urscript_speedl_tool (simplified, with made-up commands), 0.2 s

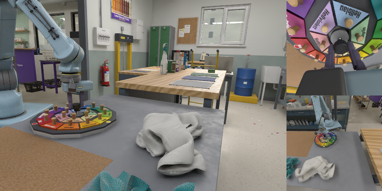R -262 200 666, 0 100 0, 80 0 60, 30. Base. Camera 268, 1 23 97, 100 -3 0

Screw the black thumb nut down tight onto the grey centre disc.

speedl(in_tool([0.000, 0.000, 0.008, -0.04, -0.01, 0.00]), a=5)
rq_move(176)
set_base([0.000, 0.000, 0.00])
